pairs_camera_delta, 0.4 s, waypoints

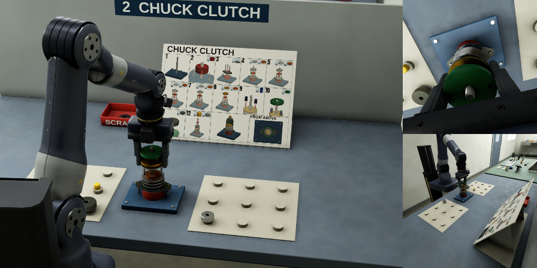R -129 71 1761, 0 88 47, 98 8 -16, 59. Base. Camera 1012, 0 -88 -47

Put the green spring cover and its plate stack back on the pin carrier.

position x=+0 y=+20 z=+11 rotation rx=+0.0 ry=+0.0 rz=+0.1 grip=-13 | base forward=+0 left=+0 turn_left=+0.0
